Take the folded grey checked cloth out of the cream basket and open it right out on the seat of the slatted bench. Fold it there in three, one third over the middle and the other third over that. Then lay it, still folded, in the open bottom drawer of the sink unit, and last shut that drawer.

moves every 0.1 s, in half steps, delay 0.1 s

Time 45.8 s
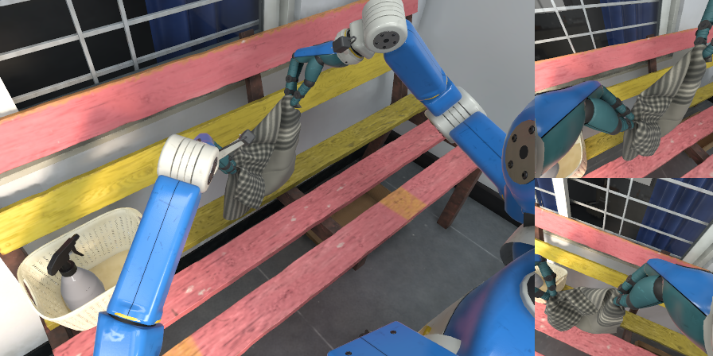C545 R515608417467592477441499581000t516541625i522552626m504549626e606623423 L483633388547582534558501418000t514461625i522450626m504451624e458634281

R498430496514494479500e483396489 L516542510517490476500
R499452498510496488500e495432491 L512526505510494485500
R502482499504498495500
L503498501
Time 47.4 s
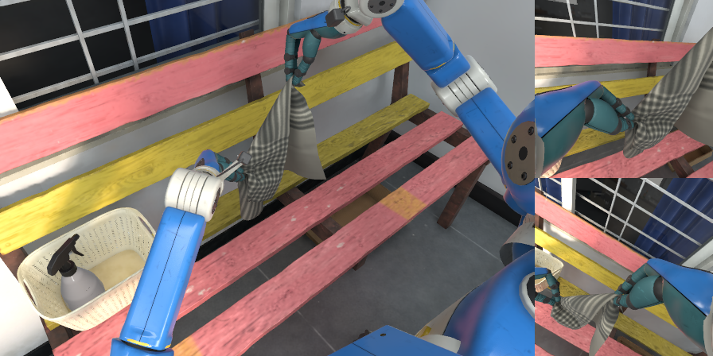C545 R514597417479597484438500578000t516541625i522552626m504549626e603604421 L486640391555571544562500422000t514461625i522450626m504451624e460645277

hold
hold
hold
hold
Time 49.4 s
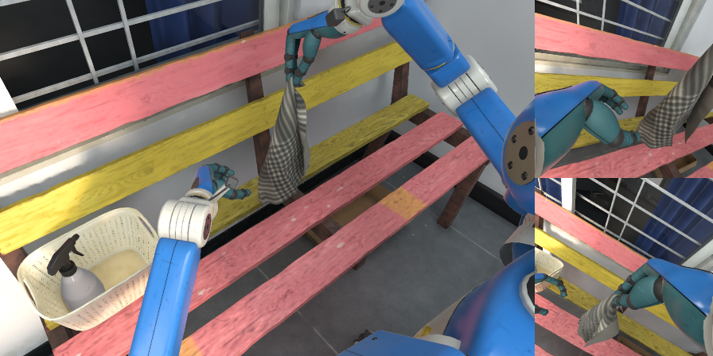C545 R514597417479596484438500578000t516541625i522552626m504549626e603604421 L485647390565556552562500422049t515485624i521421625m504421625e464654271

L476558481517500477500
L487562489516500478500
L499566498514500479500
L506566503515500481500
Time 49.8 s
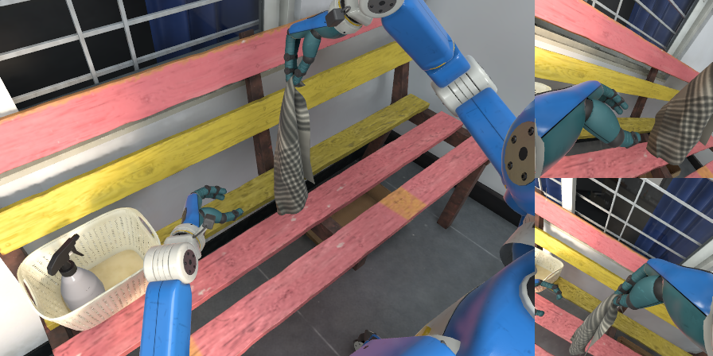C545 R514597416479597484438500578000t516541625i522552626m504549626e603604421 L481660387572539557562500422050t515486625i521420625m504421625e471666261

L509562504515500481500
L508540503
hold
L502498499
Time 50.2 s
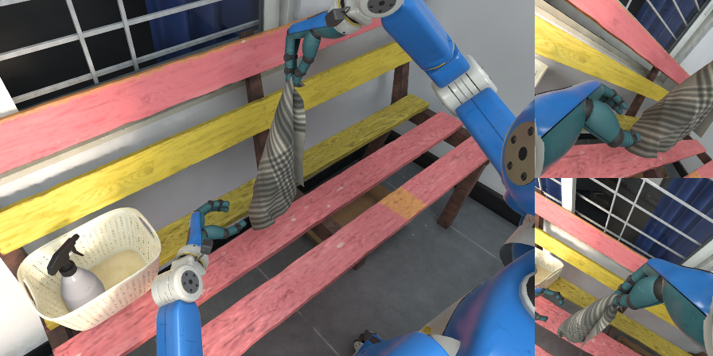C545 R514597417479597484438500578000t516541625i522552626m504549626e603604421 L482670388576526560562500422050t515486625i521420625m504421625e480677261

L502498499500500500500
hold
hold
hold
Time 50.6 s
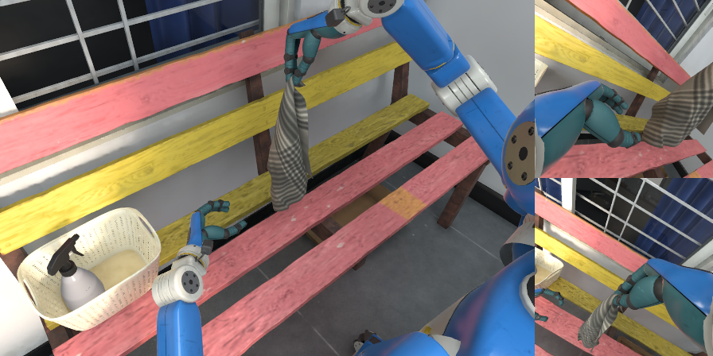C545 R514597416479597484438500578000t516541625i522552626m504549626e603604421 L482670388576526560562500422050t515486625i521420625m504421625e480677261

hold
hold
hold
hold
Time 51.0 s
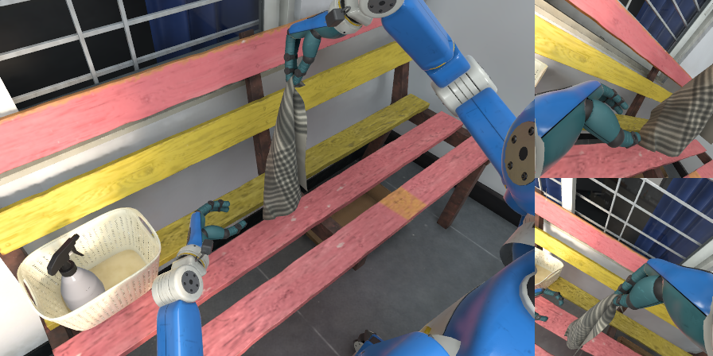C545 R514597416479597484438500578000t516541625i522552626m504549626e603604421 L482670388576526560562500422050t515486625i521420625m504421625e480677261

hold
hold
hold
hold
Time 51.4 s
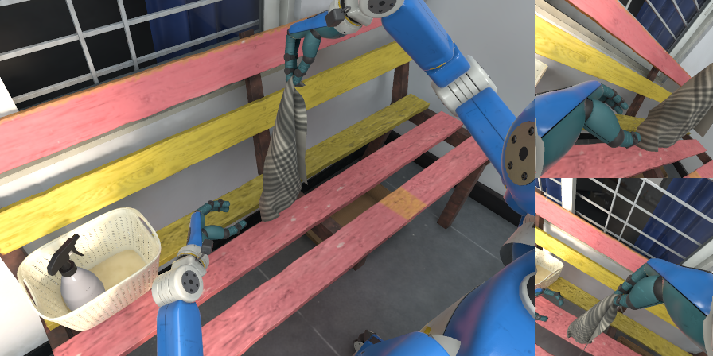C545 R514597416479597484438500578000t516541625i522552626m504549626e603604421 L482670388576526560562500422050t515486625i521420625m504421625e480677261

hold
hold
hold
hold
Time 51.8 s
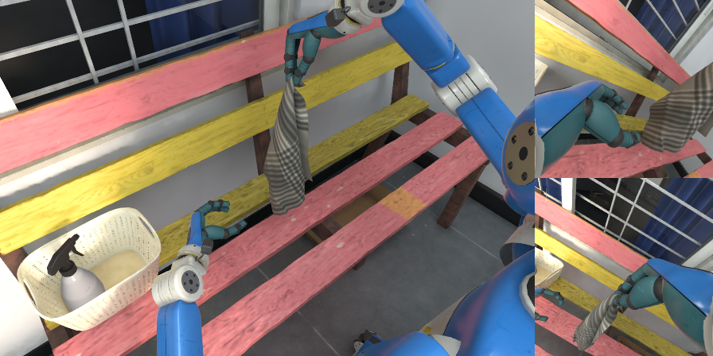C545 R514597416479597484438500578000t516541625i522552626m504549626e603604421 L482670388576526560562500422050t515486625i521420625m504421625e480677261

hold
hold
hold
hold
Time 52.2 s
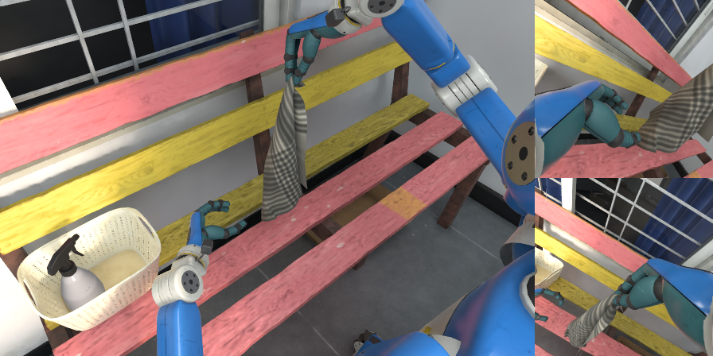C545 R514597416479597484438500578000t516541625i522552626m504549626e603604421 L482670388576526560562500422050t515486625i521420625m504421625e480677261

hold
hold
hold
hold
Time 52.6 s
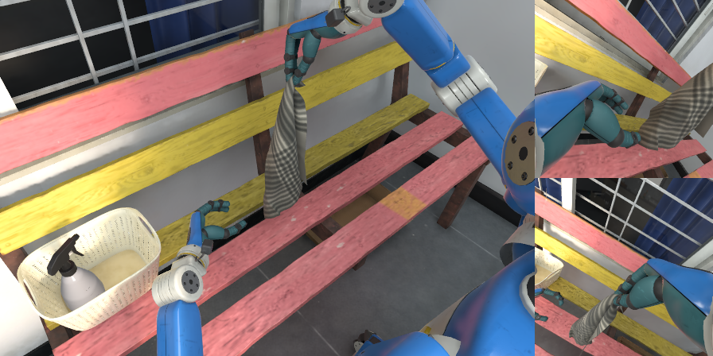C545 R514597416479597484438500578000t516541625i522552626m504549626e603604421 L482670388576526560562500422050t515486625i521420625m504421625e480677261

hold
hold
hold
hold
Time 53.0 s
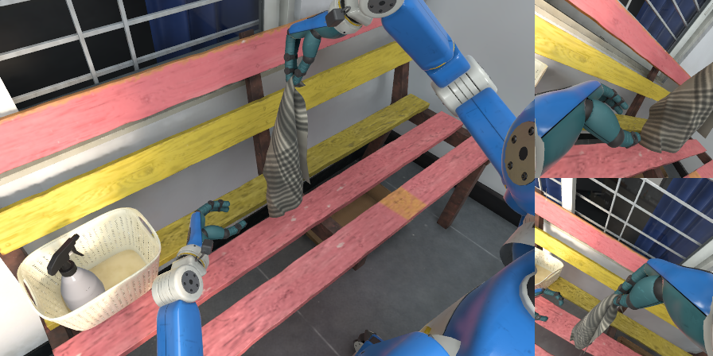C545 R514597416479597484438500578000t516541625i522552626m504549626e603604421 L482670388576526560562500422050t515486625i521420625m504421625e480677261

hold
hold
hold
hold
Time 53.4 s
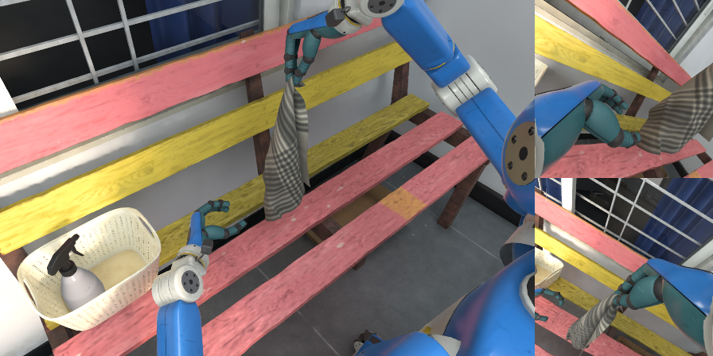C545 R514597416479597484438500578000t516541625i522552626m504549626e603604421 L482670388576526560562500422050t515486625i521420625m504421625e480677261

hold
hold
hold
hold
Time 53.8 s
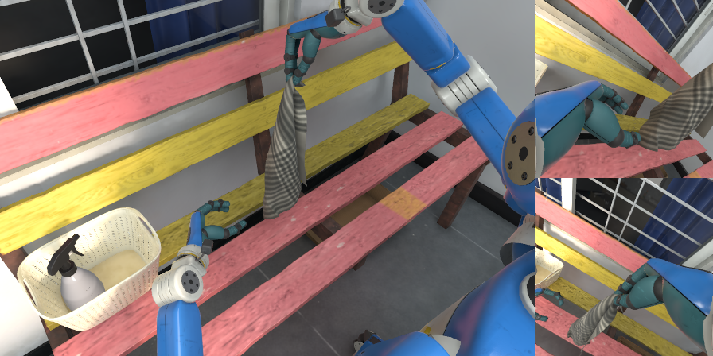C545 R514597416479597484438500578000t516541625i522552626m504549626e603604421 L482670388576526560562500422050t515486625i521420625m504421625e480677261

hold
hold
hold
hold
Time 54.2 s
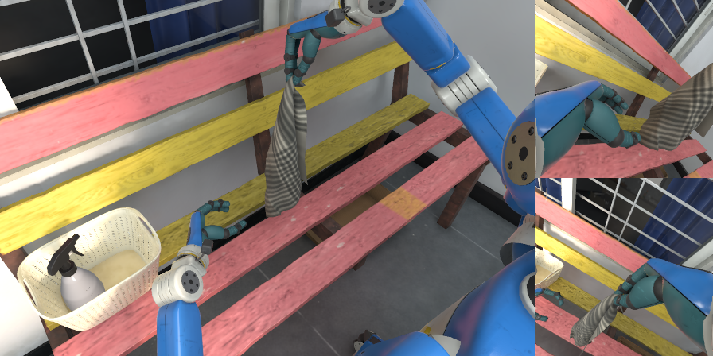C545 R514597416479597484438500578000t516541625i522552626m504549626e603604421 L482670388576526560562500422050t515486625i521420625m504421625e480677261

hold
hold
hold
hold
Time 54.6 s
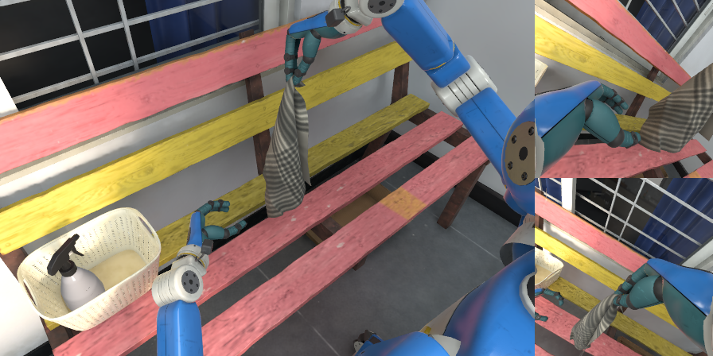C545 R514597416479597484438500578000t516541625i522552626m504549626e603604421 L482670388576526560562500422050t515486625i521420625m504421625e480677261

hold
hold
hold
hold
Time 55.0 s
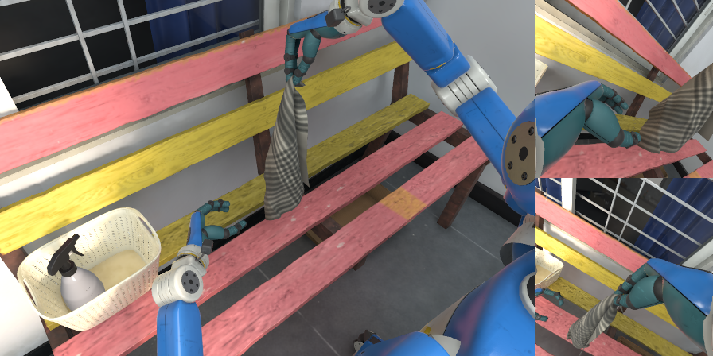C545 R514597416479597484438500578000t516541625i522552626m504549626e603604421 L482670388576526560562500422050t515486625i521420625m504421625e480677261

hold
hold
hold
hold
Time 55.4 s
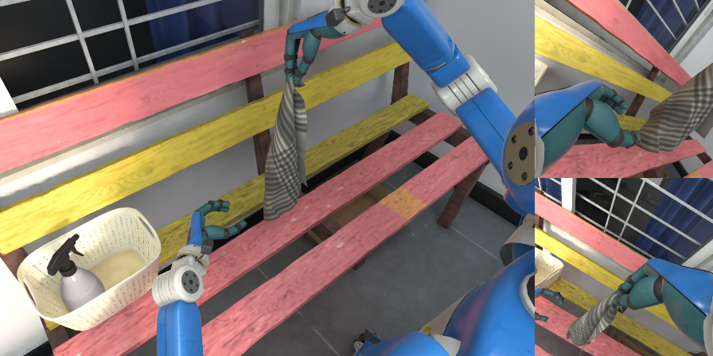C545 R514597416479597484438500578000t516541625i522552626m504549626e603604421 L482670388576526560562500422050t515486625i521420625m504421625e480677261

hold
hold
hold
hold
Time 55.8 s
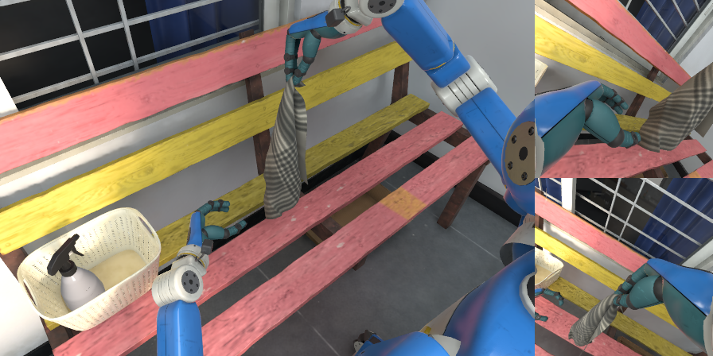C545 R514597416479597484438500578000t516541625i522552626m504549626e603604421 L482670388576526560562500422050t515486625i521420625m504421625e480677261

hold
hold
hold
hold
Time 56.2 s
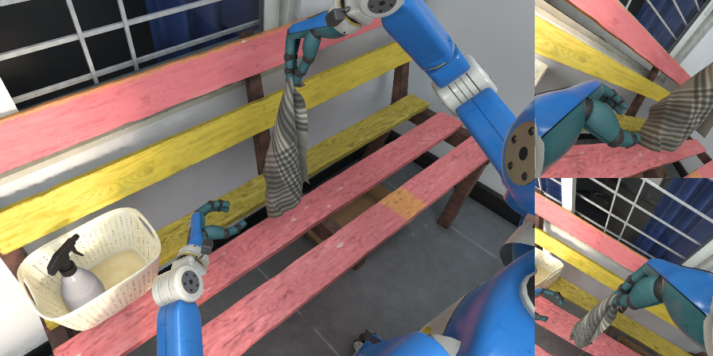C545 R514597416479597484438500578000t516541625i522552626m504549626e603604421 L482670388576526560562500422050t515486625i521420625m504421625e480677261

hold
hold
hold
hold
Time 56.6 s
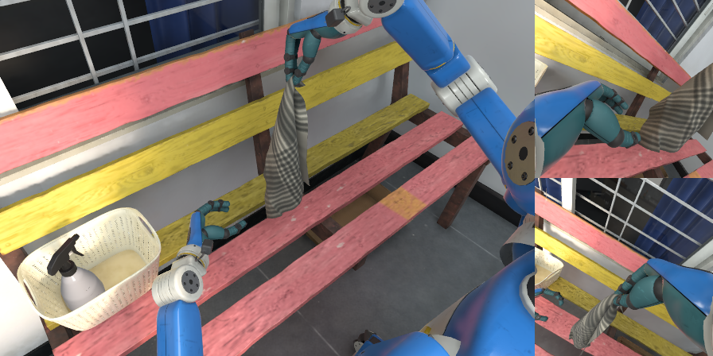C545 R514597416479597484438500578000t516541625i522552626m504549626e603604421 L482670388576526560562500422050t515486625i521420625m504421625e480677261

hold
hold
hold
hold
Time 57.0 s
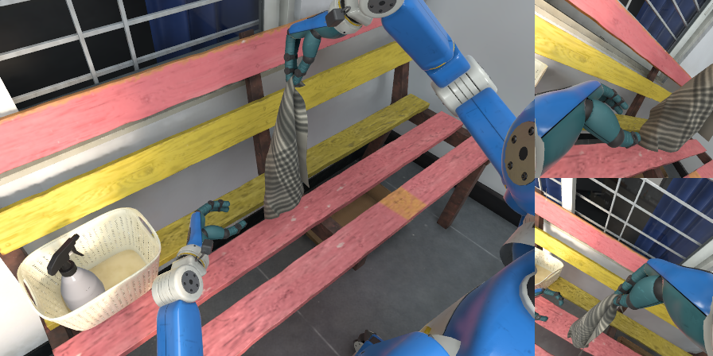C545 R514597416479597484438500578000t516541625i522552626m504549626e603604421 L482670388576526560562500422050t515486625i521420625m504421625e480677261

hold
R502498499502486499500
R502498499504472498500
R501498502504464498500
R500498500504462498500
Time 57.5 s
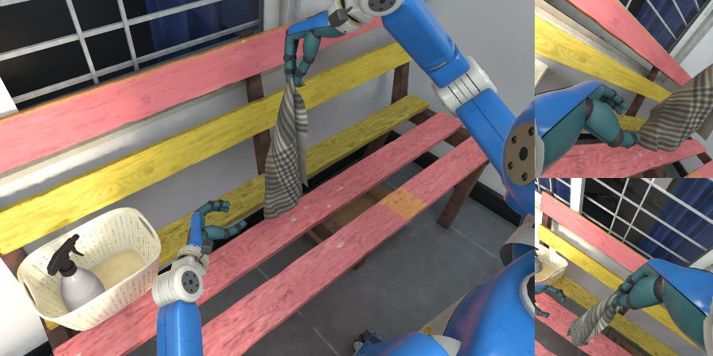C545 R514597416482597483430499572000t516541625i522552626m504549626e603604421 L482670388576526560562500422050t515486625i521420625m504421625e480677261

R500498500504462498500
R502496499504462500500
R502496499504464500500
R499498498504464498500
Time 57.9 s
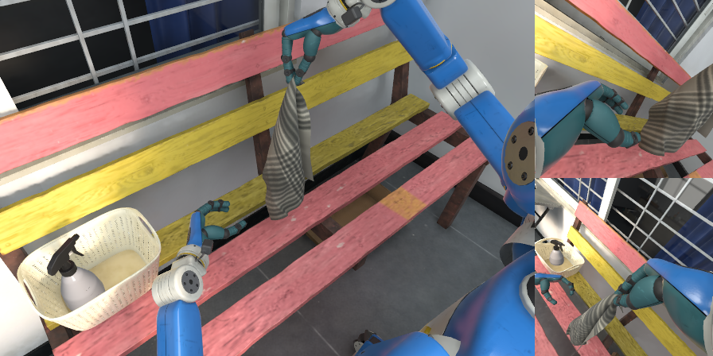C545 R514597417488598482414499550000t516541625i522552626m504549626e603606422 L482670388576526560562500422050t515486625i521420625m504421625e480677261

R499498498502464499500
R501498497502462499500
R502498499504462498500
R502498499504464498500
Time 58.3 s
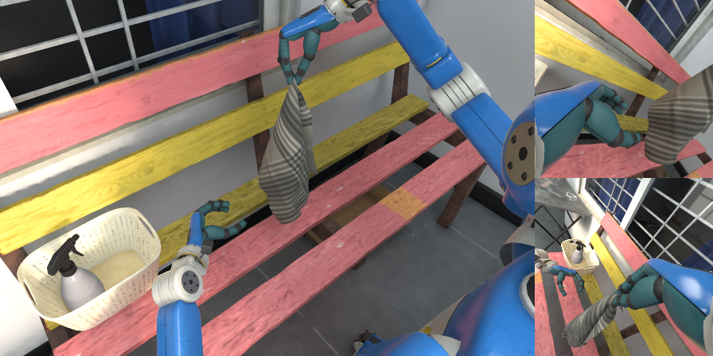C545 R514597417493598481403499526000t516541625i522552626m504549626e601608421 L482670388576526560562500422050t515486625i521420625m504421625e480677261

R499498498504464498500
R499496498504464498500
R501496497504464500500
R501498497504464500500
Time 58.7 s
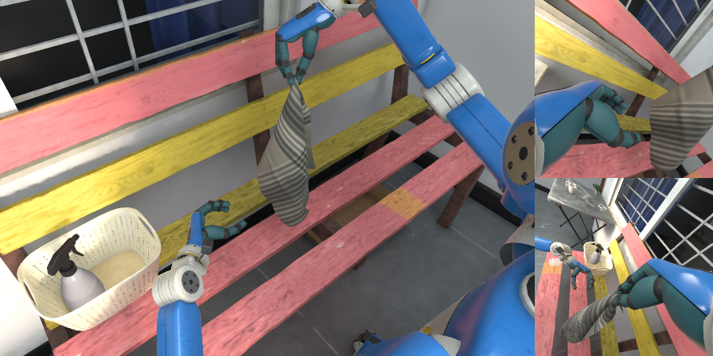C545 R514598417500599483400500500000t516541625i522552626m504549626e597607420 L482670388576526560562500422050t515486625i521420625m504421625e480677261

R502498499504462500500
R502498499503462501500
R502498499503464501500
R501498497504464503500
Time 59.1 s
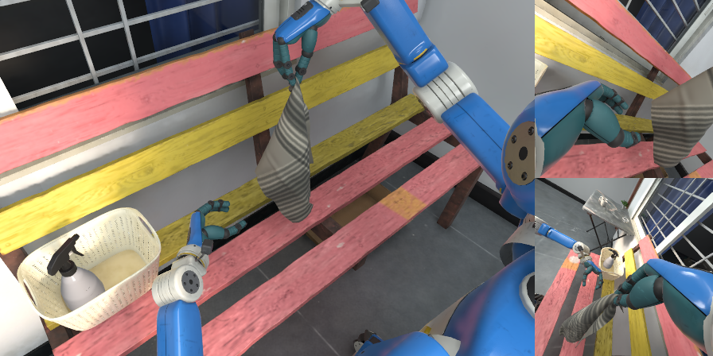C545 R514598417503599486403500476000t516541625i522552626m504549626e592606418 L482670388576526560562500422050t515486625i521420625m504421625e480677261

R501498497504464503500e486482491
R502498499503462501500e490474489
R504498498503464501500e488468490
R503498496501464502500
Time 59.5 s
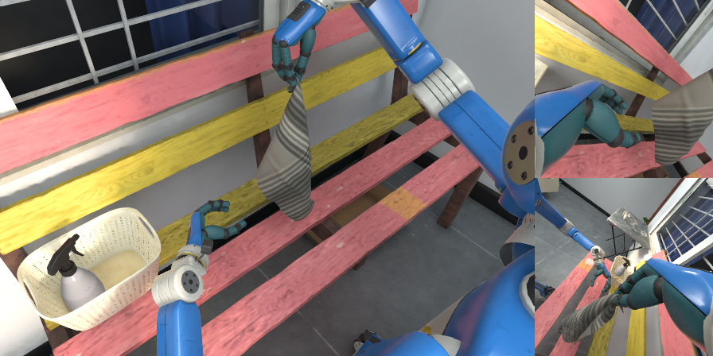C545 R514598417505599489412499452000t516541625i522552626m504549626e589602416 L482670388576526560562500422050t515486625i521420625m504421625e480677261

R501498497502464504500e484472486
R501498497504462503500
R504498500504464503500
R504498498503464501500e472472476
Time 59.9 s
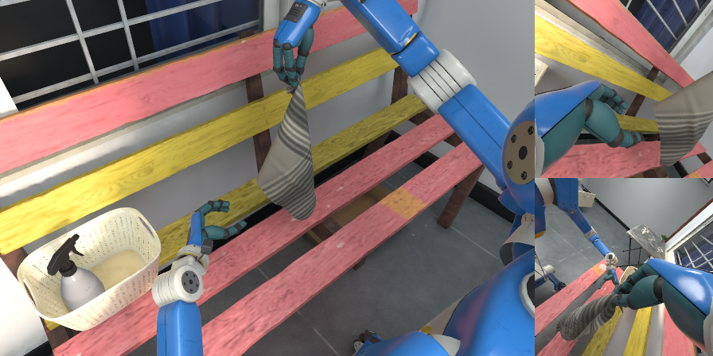C545 R514598417506600493431499428000t516541625i522552626m504549626e586597414 L482670388576526560562500422050t515486625i521420625m504421625e480677261

R501498497503464501500e475464475
R503498496503466501500e479456473
R504498498503478501500
R504496500503492501500
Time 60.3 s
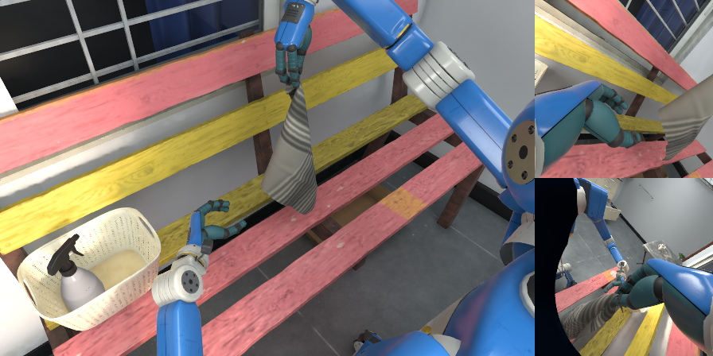C545 R514598416507600496452500412000t515541625i522552626m504549626e581590409 L482670388576526560562500422050t515486625i521420625m504421625e480677261

hold
hold
hold
hold
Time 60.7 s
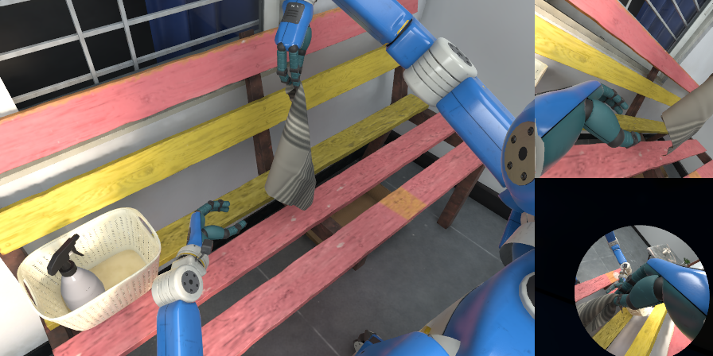C545 R514598417507600497455500411000t515541625i522552626m504549626e581589408 L482670388576526560562500422050t515486625i521420625m504421625e480677261

hold
R504498500
hold
hold
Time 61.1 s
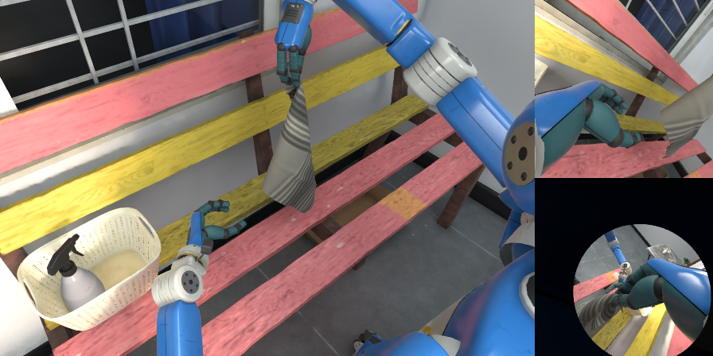C545 R514598417507600497455500411000t515541625i522552626m504549626e581589408 L482670388576526560562500422050t515486625i521420625m504421625e480677261

hold
hold
hold
hold
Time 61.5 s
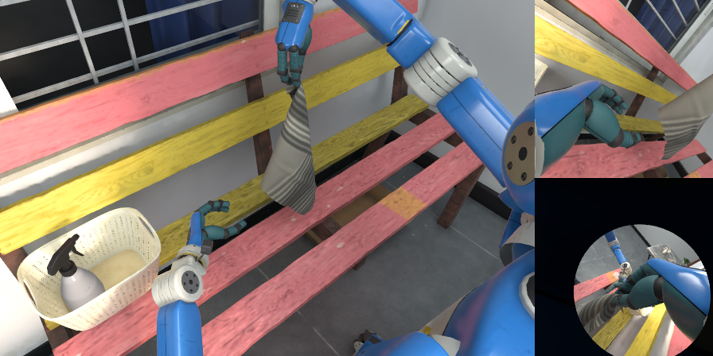C545 R514598417507600497455500411000t515541625i522552626m504549626e581589408 L482670388576526560562500422050t515486625i521420625m504421625e480677261

hold
hold
hold
hold
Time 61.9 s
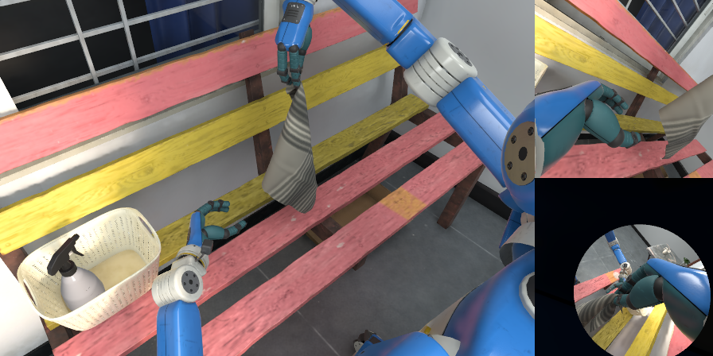C545 R514598417507600497455500411000t515541625i522552626m504549626e581589408 L482670388576526560562500422050t515486625i521420625m504421625e480677261

hold
hold
hold
hold
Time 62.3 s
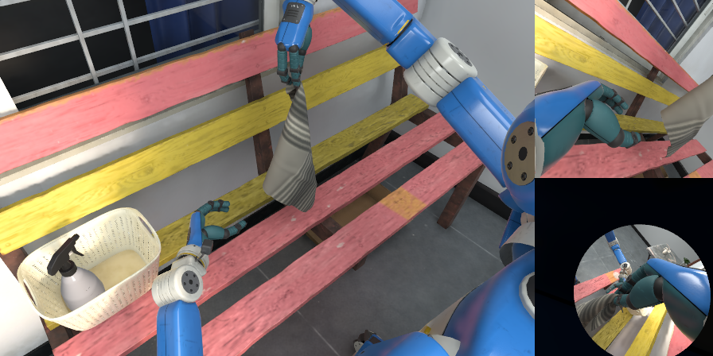C545 R514598417507600497455500411000t515541625i522552626m504549626e581589408 L482670388576526560562500422050t515486625i521420625m504421625e480677261

hold
hold
hold
hold
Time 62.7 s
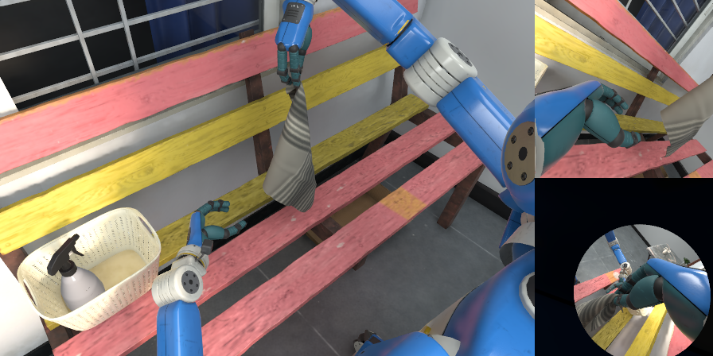C545 R514598417507600497455500411000t515541625i522552626m504549626e581589408 L482670388576526560562500422050t515486625i521420625m504421625e480677261

hold
hold
hold
hold
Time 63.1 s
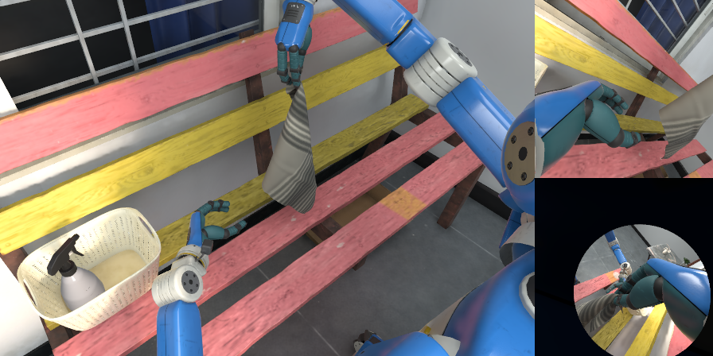C545 R514598417507600497455500411000t515541625i522552626m504549626e581589408 L482670388576526560562500422050t515486625i521420625m504421625e480677261

hold
hold
hold
hold
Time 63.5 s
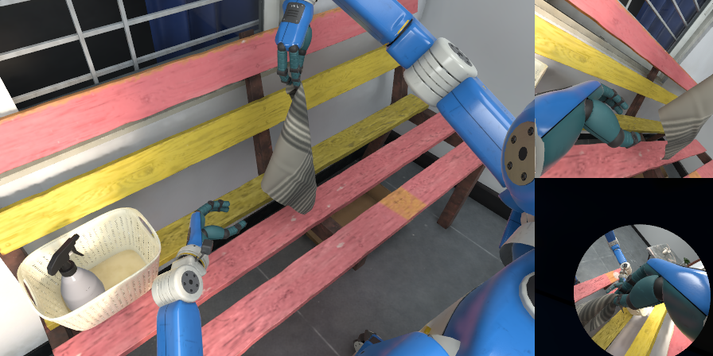C545 R514598417507600497455500411000t515541625i522552626m504549626e581589408 L482670388576526560562500422050t515486625i521420625m504421625e480677261

hold
hold
hold
hold
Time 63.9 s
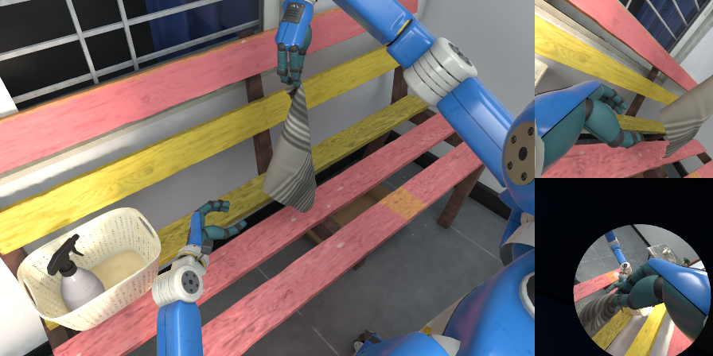C545 R514598417507600497455500411000t515541625i522552626m504549626e581589408 L482670388576526560562500422050t515486625i521420625m504421625e480677261

hold
hold
hold
L506506511504500495500
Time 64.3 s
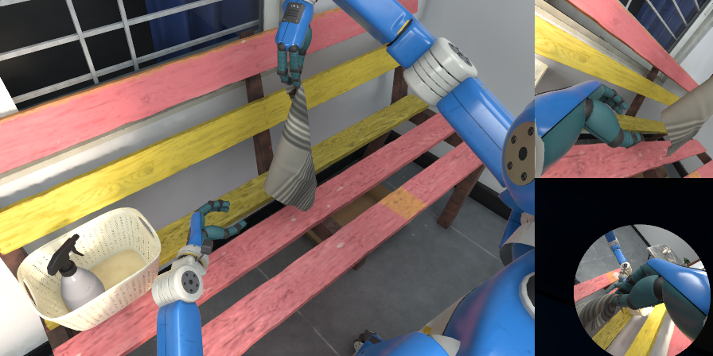C545 R514598417507600497455500411000t515541625i522552626m504549626e581589408 L482670388576526560562500422050t515486625i521420625m504421625e480677261

L508518520510500488500
L511526526510500485500
L511524526510500485500
L511522526510500485500
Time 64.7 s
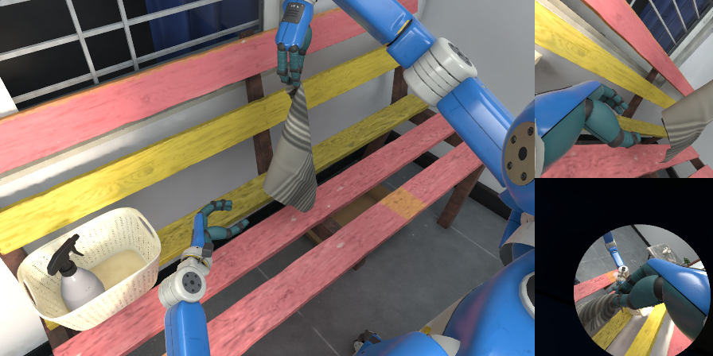C545 R514598417507600497455500411000t515541625i522552626m504549626e581589408 L483673391577518561562500422050t515486625i521420625m504421625e484681264

L511524526512498485500
L511524526512498485500
L510522524510500488500
L508514516505500493500
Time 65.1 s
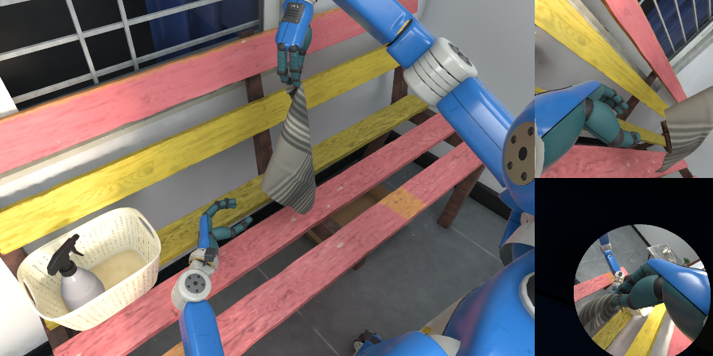C545 R514598417507600497455500411000t515541625i522552626m504549626e581589408 L485678397578504562562500422050t515486625i521420625m504421625e493688271

hold
hold
hold
hold
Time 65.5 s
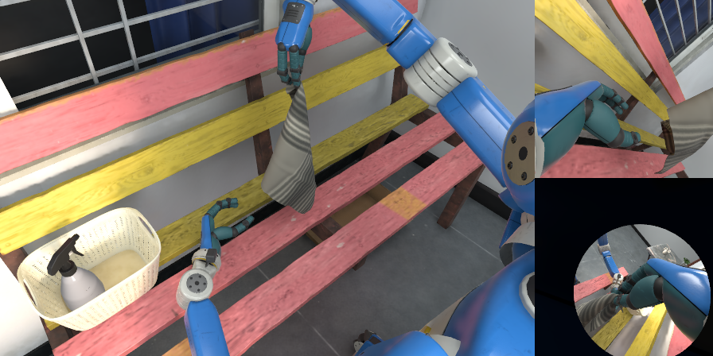C545 R514598417507600497455500411000t515541625i522552626m504549626e581589408 L486680399578500562562500422050t515486625i521420625m504421625e496690274

hold
hold
hold
hold
